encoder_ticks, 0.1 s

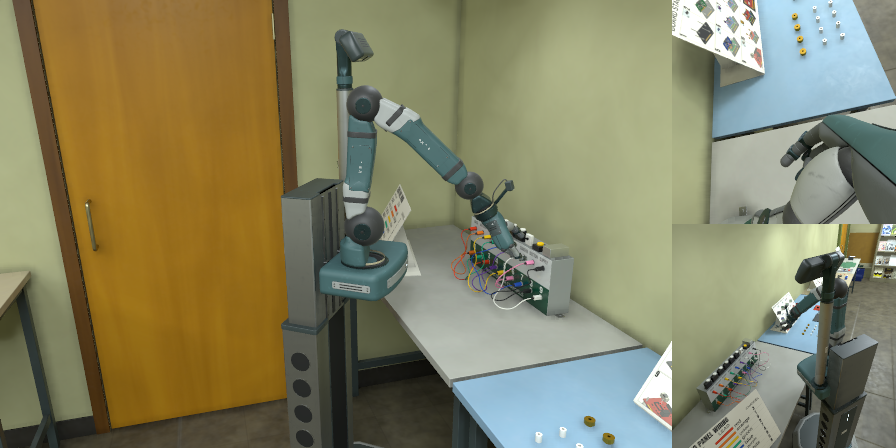R joints -14 -5 139 12 116, 481 131 290, 51 69 -52, 21 -68 -70, 36, tips 15 12 124, 15 82 125, 6 43 74. Torso joints 716. Base. Camera 574 -1373 812, -38 87 -30, 92 39 -3
1886,1990,3634,2185,3371,36,15,12,124,15,82,125,6,43,74,716,0,0,2048

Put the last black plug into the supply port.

done
